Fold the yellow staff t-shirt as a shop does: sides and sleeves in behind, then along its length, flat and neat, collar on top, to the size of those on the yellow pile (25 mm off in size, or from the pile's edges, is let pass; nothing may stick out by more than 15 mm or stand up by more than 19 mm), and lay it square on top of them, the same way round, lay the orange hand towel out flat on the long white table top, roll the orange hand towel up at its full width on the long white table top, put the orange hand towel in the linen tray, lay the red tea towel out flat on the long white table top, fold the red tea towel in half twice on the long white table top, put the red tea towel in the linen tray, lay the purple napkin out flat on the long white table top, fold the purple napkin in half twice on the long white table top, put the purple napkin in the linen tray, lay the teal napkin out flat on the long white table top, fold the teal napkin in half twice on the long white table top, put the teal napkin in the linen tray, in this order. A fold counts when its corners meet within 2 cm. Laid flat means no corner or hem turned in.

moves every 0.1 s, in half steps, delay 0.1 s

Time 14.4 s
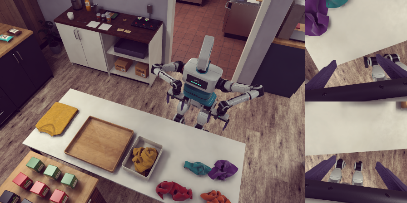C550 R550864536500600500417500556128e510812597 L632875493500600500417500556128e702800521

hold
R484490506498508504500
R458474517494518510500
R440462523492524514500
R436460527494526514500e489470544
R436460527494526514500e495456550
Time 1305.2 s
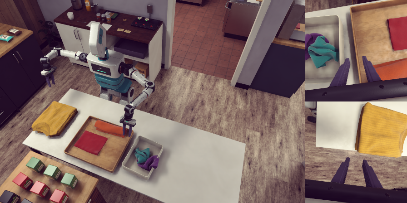C550 R258871610493598481464480409041e258838690 L445895481487593465407501537041e496836566

R514494506
hold
hold
hold
R502500500
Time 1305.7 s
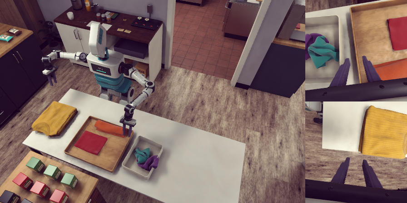C550 R260871611493598483464482408041e257840687 L445895481487593465407501537041e496836566

R502500500
R502500500
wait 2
R498498488494500502504 L488498498490512498504
R494498476488498504500 L476494494480524494500
R494496474484498504500 L472492494476528492500
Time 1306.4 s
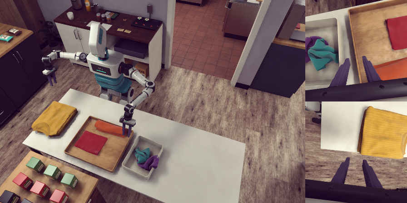C550 R259870608492597479465478409045e257839688 L443894481485590460411505545045e497836567

R494494474484498504500 L470492495476526492500
R496494472484498504500 L470494495478526492500
R494496472484498506500 L472496494478528492500
R494496472486500506500 L472496496478528492500
R494494474486500504504 L472494496476528492504
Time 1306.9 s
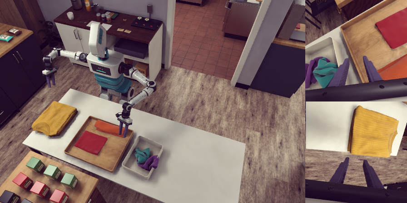C550 R258869601488593465467463413045e258836692 L435893480479581445426524563045e500837570

R494494472484498504500 L470492497476528492500
R492494474484498504500 L470492497478526494500
R494494474484498504500 L470494497478526494500
R494494472484498506500 L470494497478528492500
R494494472484500506500 L470494499476528492500e506498506
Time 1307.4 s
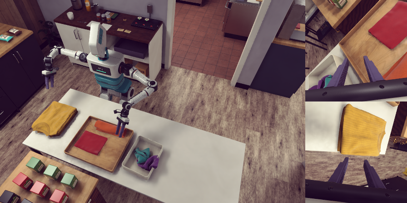C550 R256868594484586452471450419049e260832697 L427891479469570436447543573049e502839572

R494492474484500504500 L468492499476528492500
R494492474486498504500 L468490497478528492500
R494492474486498504504 L468494497478526492504
R494494474484498504500 L468494499476526494500
R494494474484498506500 L468492501476528494500
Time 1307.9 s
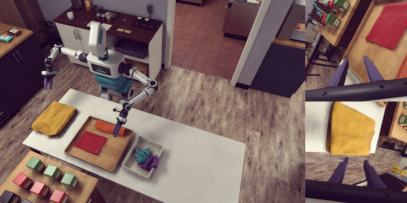C550 R254866586481578440474437426049e261829699 L418890478456557431469563572049e503839573

R496492474484498506500 L470490499478528492500
R494494474484498504500 L470494499478528492500
R492494474484500504500 L468494501478528492500
R494492474486500504500 L468494501478526492500
R494492474486498506500 L468492501476526494500
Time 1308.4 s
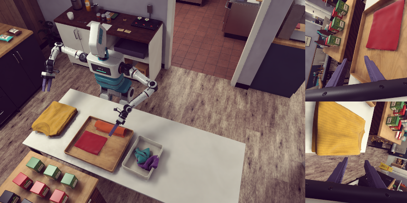C550 R252864579478568430478426436053e262828700 L410888478442546433493579561053e502840572

R494494476486498506504 L470496503478528494505
R496494480488500504500 L476494502482522494500
R496494484490500502500 L480494500486516494500
R498496486490498502500 L484498500488514496500
R498496486492500502500e500496504 L484496500486516496503e496510496
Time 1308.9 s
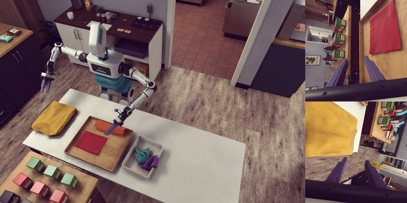C550 R251862574477559423482419444057e262828701 L404887478431539439507588547053e499837569

R496494484490500504500e498500498 L480498502486518494500e498540500
R496494482490498504500 L480498502484522494500e496550500
R496492480488498504500 L476496502482524494500e492550500
R496494478486500504500 L472492502478526494500
R496492476484500504500 L470494505476526492500
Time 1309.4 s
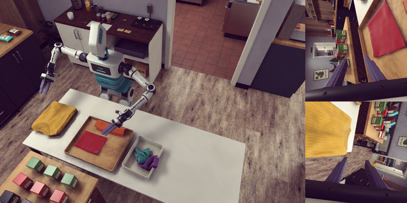C550 R249860568475549417485413453057e261828700 L398886478422534448520593530056e497849569

R496494476486498506500 L470494505476528492500
R496494482490498504500 L476492502482522494500
R498496492494500502500 L488498502490510498505
hold
R500500500
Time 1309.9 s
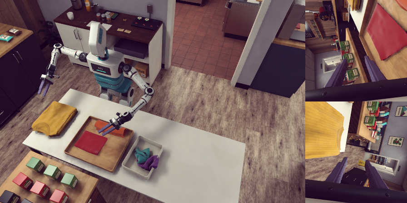C550 R249859565474542413489409460057e261830698 L393885479416530456527595514056e494856568

hold
L500500500500500500505
L500500500500500500497
hold
hold
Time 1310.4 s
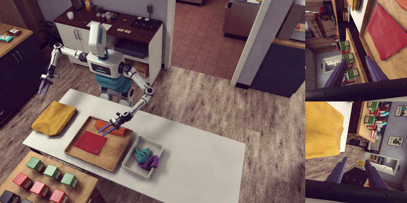C550 R249859564474542413489409460057e261830698 L393885479416530456527595514058e494856568

hold
hold
hold
R498500500
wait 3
B500500501
B500500506
B499500513
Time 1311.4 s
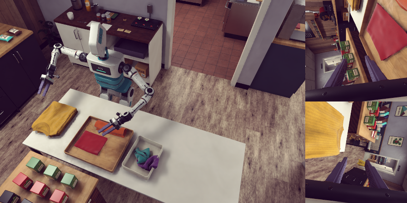C550 R249859564475542413489409460057e261830697 L393885479416530456527595514058e494856568

B498500520
R502500500 L504498500 B498500526
B498500533
B498500539
R502500498 B497500545
